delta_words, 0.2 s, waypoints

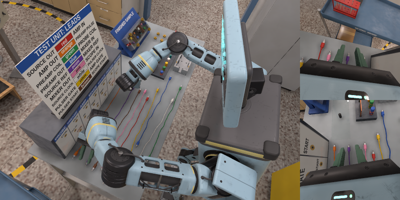R 0 926 750, 21 74 64, 97 -6 -24, 32. L -201 943 293, -27 69 -67, -93 0 38, 32. Base. Camera 1895, 9 82 56, 99 -10 0

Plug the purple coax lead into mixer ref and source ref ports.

R left 5 down 28 away 20 tipaway 4 cw 6 tipleft 1 L left 1 down 14 away 12 tipaway 0
